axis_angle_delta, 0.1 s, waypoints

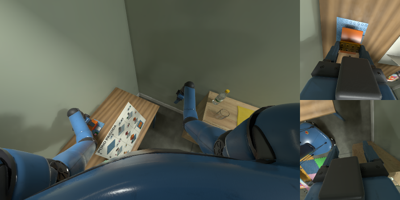R 572 -340 935, 12 16 -98, 81 -59 0, 78. L 468 480 871, 0 0 -100, -51 -86 0, 63. Base. Camera 98 -10 1751, 52 -7 -85, -14 -99 0

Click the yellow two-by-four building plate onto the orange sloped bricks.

right position: 0.0 0.0 0.0; rotation: -0.70 0.01 -0.72 0.2
left position: 0.0 0.0 -0.1; rotation: -0.23 0.14 0.96 0.7; gripper: 4.9
base: 0.0 0.0 -0.1
